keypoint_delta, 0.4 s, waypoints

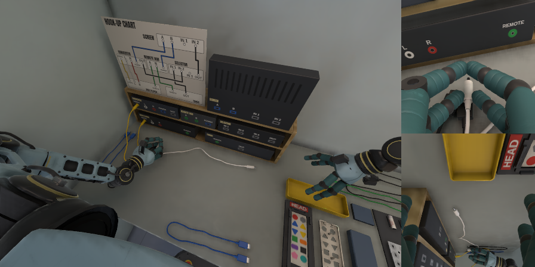R 375 508 254, -47 87 18, -36 0 -93, 112, tips 19 -66 131, 19 66 131, -19 66 131, -19 -66 131. L -189 582 452, 38 30 88, 88 19 -44, 0, tips 19 4 131, 19 -8 131, -19 -11 131, -19 12 131. Base. Head 26 49. Camera 1430, 0 75 66, 100 0 0

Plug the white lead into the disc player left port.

R500500500i500500500r500500500 L499501502503500498495498502t500495498i500507497m500509496r500490496 B500500500 E500500
